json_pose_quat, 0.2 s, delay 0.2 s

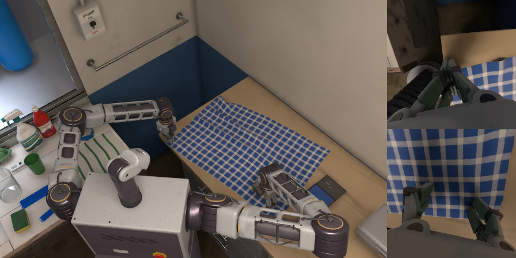R 311 -429 23, 10 7 -99, -79 -60 -13, 88. L 598 37 23, 3 4 -100, 84 -54 0, 0. Camera -521 -360 1552, 61 15 -78, 13 -99 -8
{"right": {"position": [0.311, -0.429, 0.023], "rotation": [0.056, -0.893, 0.445, -0.029], "gripper": 0.088}, "left": {"position": [0.598, 0.037, 0.023], "rotation": [0.013, -0.878, -0.478, -0.022], "gripper": 0.000}}

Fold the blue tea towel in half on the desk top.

{"right": {"position": [0.313, -0.430, 0.038]}, "left": {"position": [0.599, 0.036, 0.036], "gripper": 0.014}}
